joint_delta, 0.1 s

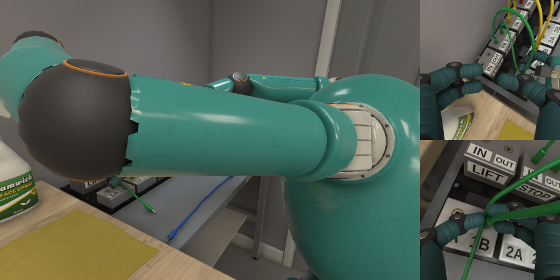R joints 121 -1 -103 57 -116 65 -15, 601 197 913, 72 0 -69, 26 -92 27, 6, tips 0 -15 130, 12 5 131, -12 12 131. L joints 96 85 -64 89 -64 55 -134, 622 272 1095, 50 -51 -70, -85 -46 -27, 16, tips 0 17 130, 12 -16 131, -12 -16 131. Torso joints 441. Base. Camera 62 621 1262, 44 -83 -33, -88 -48 3

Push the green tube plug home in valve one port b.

R500500499501499500501494t500505497i500497497m500497498 L500500500500500500500501t500500500i500500500m500500500 B500500500
